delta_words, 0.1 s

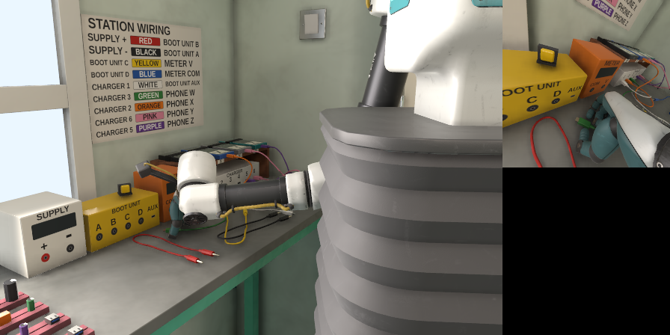R -179 364 899, -29 95 9, -4 -10 99, 11, tips 17 29 105, 18 66 108, 6 43 75, -10 40 66, -21 39 59. Base. Camera 361, 0 23 97, 100 0 0

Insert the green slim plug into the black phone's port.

R right 1 down 4 tipaway 0 close 4t500504502i500495500m500500500r499500500l500500500 B500500500
